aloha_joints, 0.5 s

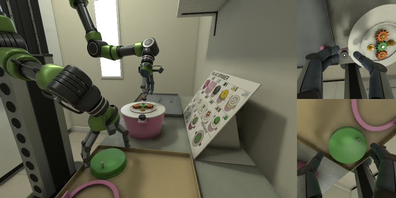R joints 14 4 76 39 -66 104, 510 -258 50, 0 0 -100, -64 -77 0, 116, tips 0 -67 145, 12 66 147, -12 66 147. L joints -8 15 81 40 -92 94, 551 82 161, 2 0 -100, -12 -99 0, 33, tips 0 26 146, 12 -25 147, -12 -25 146. Torso joints 800. Base. Camera 727 -580 336, -24 93 -29, 97 25 -1
[-0.146, 0.256, 1.416, 0.692, -1.610, 1.642, 0.26, 0.000, 0.026, 0.146, 0.012, -0.025, 0.147, -0.012, -0.025, 0.146, 0.236, 0.066, 1.330, 0.688, -1.144, 1.808, 0.92, 0.000, -0.067, 0.145, 0.012, 0.066, 0.147, -0.012, 0.066, 0.147, 0.800, 0.000, 0.000, 0.000]

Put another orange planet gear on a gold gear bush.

[0.129, 0.132, 1.541, 0.679, -1.793, 1.437, 0.27, 0.000, 0.026, 0.146, 0.012, -0.025, 0.147, -0.012, -0.025, 0.146, 0.235, 0.067, 1.329, 0.687, -1.143, 1.809, 0.92, 0.000, -0.067, 0.145, 0.012, 0.065, 0.147, -0.012, 0.065, 0.147, 0.800, 0.000, 0.000, 0.000]
